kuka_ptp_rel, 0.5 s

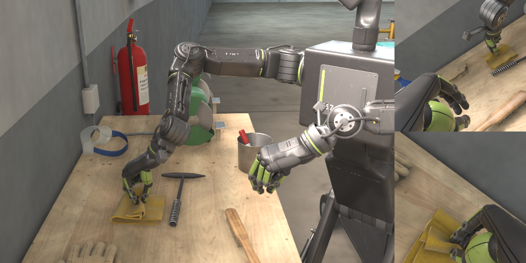R joints 100 42 -122 88 59 -72 108, 581 -329 44, 1 0 -100, 63 -77 1, 3, tips 14 33 126, 25 50 126, 6 52 126, -10 42 57, -22 42 51. L joints 106 40 -106 109 82 -34 33, 497 25 183, 5 -23 -97, -69 70 -20, 6, tips 15 -36 125, 24 -57 125, 6 -57 125, -10 -40 66, -22 -39 60. Torso joints 470. Camera 1171 486 648, -66 -65 -38, -70 71 -2

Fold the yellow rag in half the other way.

R: PTP_REL {A1 0.15, A2 0.05, A3 0.20, A4 1.98, A5 -0.40, A6 -1.22, A7 1.53}
R: GRIP(22.0)
R: SET_thumb({thumb_x -0.7, thumb_y -19.5, thumb_z 3.2})
R: SET_index({index_x -0.3, index_y 22.3, index_z 1.0})
R: SET_middle({middle_x 0.0, middle_y 18.5, middle_z 2.3})
R: SET_ring({ring_x 0.1, ring_y -1.5, ring_z 5.3})
R: SET_little({little_x 0.8, little_y -2.0, little_z 6.7})
L: GRIP(6.0)
